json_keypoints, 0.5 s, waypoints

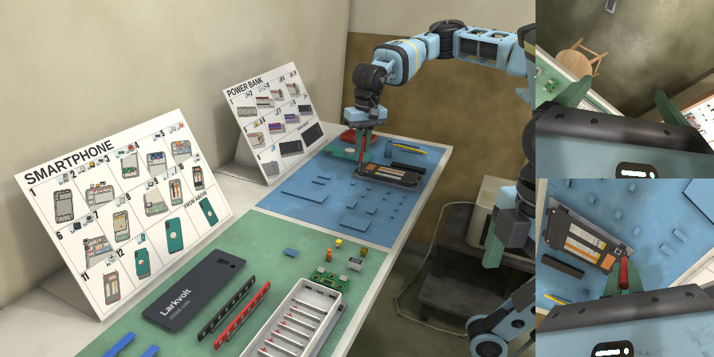R 460 -321 918, 0 1 -100, 91 42 0, 11. L 290 390 1041, 0 0 -100, -25 97 0, 110. Base. Camera 530 855 1418, 15 -87 -46, -98 -17 0
{"right": {"points": [459.8, -321.5, 1037.6, 445.5, -327.3, 917.6, 474.0, -314.2, 917.6]}, "left": {"points": [290.0, 389.4, 1160.9, 273.1, 452.4, 1041.0, 306.2, 326.7, 1040.8]}, "base": [0.0, 0.0, 0.000]}

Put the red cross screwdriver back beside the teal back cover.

{"right": {"points": [458.3, -321.5, 1033.5, 447.2, -317.4, 913.5, 469.8, -324.8, 913.6]}, "left": {"points": [290.4, 389.0, 1160.8, 273.4, 452.0, 1041.0, 306.5, 326.3, 1040.7]}, "base": [0.0, -0.1, 0.000]}
